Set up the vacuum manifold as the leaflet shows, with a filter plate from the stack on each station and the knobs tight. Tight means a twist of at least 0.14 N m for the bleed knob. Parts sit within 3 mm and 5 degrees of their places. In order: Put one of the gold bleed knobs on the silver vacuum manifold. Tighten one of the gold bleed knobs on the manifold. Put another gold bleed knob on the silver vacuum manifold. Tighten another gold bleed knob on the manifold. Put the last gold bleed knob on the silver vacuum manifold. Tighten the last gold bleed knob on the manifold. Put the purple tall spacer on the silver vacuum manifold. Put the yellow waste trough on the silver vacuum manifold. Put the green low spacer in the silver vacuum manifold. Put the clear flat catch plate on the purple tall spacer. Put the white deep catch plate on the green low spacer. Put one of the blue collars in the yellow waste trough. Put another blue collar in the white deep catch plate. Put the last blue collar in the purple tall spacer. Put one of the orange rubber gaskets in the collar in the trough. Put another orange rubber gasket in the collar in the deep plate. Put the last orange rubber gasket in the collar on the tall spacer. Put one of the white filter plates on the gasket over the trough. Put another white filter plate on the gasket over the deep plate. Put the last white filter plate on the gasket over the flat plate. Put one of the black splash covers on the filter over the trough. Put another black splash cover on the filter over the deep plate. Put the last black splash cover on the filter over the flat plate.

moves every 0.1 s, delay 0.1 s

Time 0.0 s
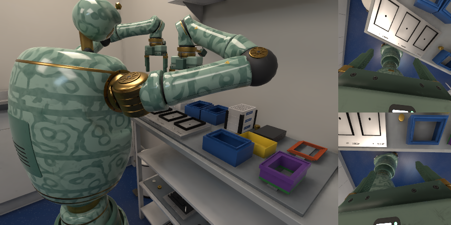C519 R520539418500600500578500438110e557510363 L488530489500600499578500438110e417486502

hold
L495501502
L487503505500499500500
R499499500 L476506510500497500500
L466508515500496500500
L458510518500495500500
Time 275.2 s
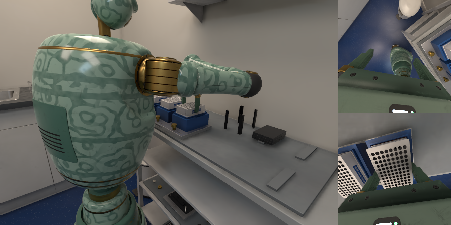C519 R531571464500600500561501421081e574529408 L417549524500600500597500474110e348505503

R500499499
hold
hold
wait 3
R499500500500500500515
hold
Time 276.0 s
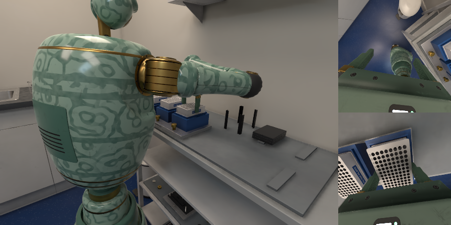C519 R531571464500600501561501421081e574529407 L417549524500600500597500474110e348505503

hold
hold
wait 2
R500490500
R502480499
R511472496
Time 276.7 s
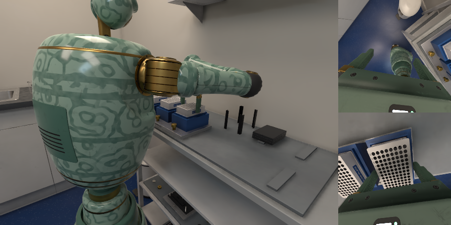C519 R531570464500600500561501421096e574528408 L417549524500600500597500474110e348505503

R522469492500500500503
R536479487
R547492483e507502467
R552499481499501500500e506507464
R551501481e503506469
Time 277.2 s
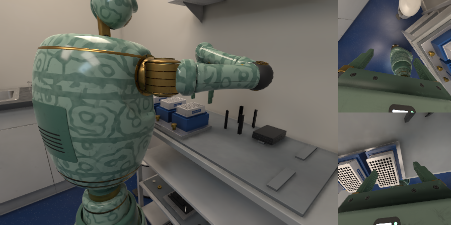C519 R546558460499600501561501421099e577521397 L417549524500600500597500474110e348506503

R551500481
R550500481500500499503
R551500481
R553500481
R552500481
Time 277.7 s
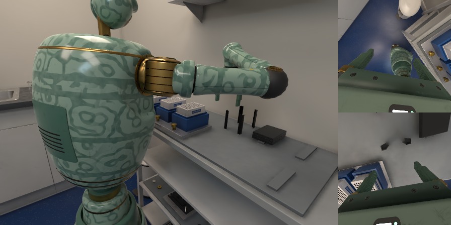C519 R575558451499600501561501421102e579523381 L417549524500600500597500474110e348505503

R551500481500500500503
R551500481
R552500481
R551503481
R547508483500501499500e501508511
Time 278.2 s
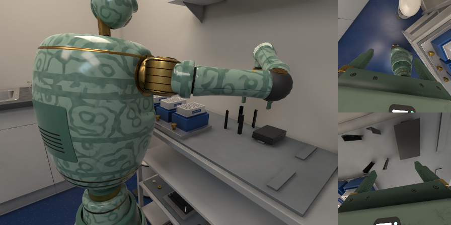C519 R604558442498600501561502421105e579524377 L417549524500600500597500474110e348505503

R533525488
R518542493
R508546497
R502541499
R499528500
